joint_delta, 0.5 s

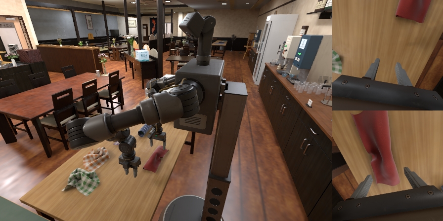R joints 68 5 -119 107 -67 -30 104, 317 -68 73, 0 0 -100, 100 -3 0, 88. L joints 75 32 -122 117 -58 -29 78, 355 235 98, 0 0 -100, -100 3 0, 44. Torso joints 913. Base. Camera -57 804 841, 30 -84 -45, -94 -34 0

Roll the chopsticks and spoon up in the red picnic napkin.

R473454503424510508476494 L500501500500500500499500 B500500500
